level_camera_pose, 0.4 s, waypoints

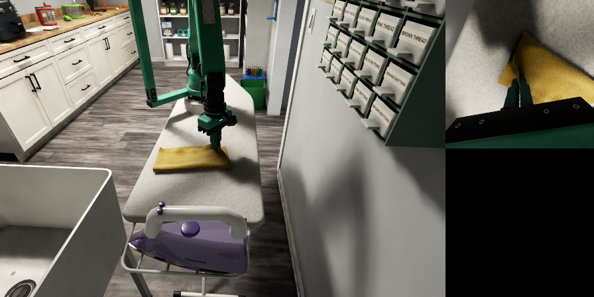R -24 472 667, 0 100 0, -66 0 -75, 5. Camera 1389, 0 59 81, 100 0 0
R494618417500600500434500425005

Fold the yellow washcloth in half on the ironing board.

R495620419500600500434500425000
